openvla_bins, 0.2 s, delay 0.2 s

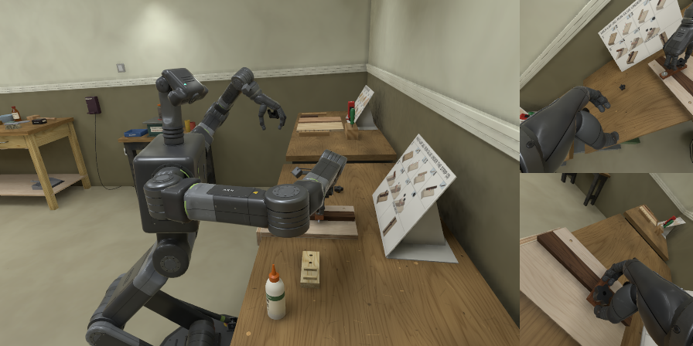R 206 116 1107, 7 93 37, -5 -37 93, 49, tips 15 14 124, 24 79 125, 6 78 125, -10 40 63, -21 39 56. L 50 -192 1311, 7 93 37, -100 5 6, 49, tips 15 -15 125, 23 -79 125, 6 -79 125, -10 -40 66, -21 -39 60. Base. Camera 1466, -7 -93 -37

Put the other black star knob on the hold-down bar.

129 125 126 128 128 128 129 128 128 128 128 128 128 128 128 128 128 128 128 128 128 128 128 128 128 128 128 128 130 128 128 128 128 128 128 128 128 128 128 128 128 128 128 128 128 128 128
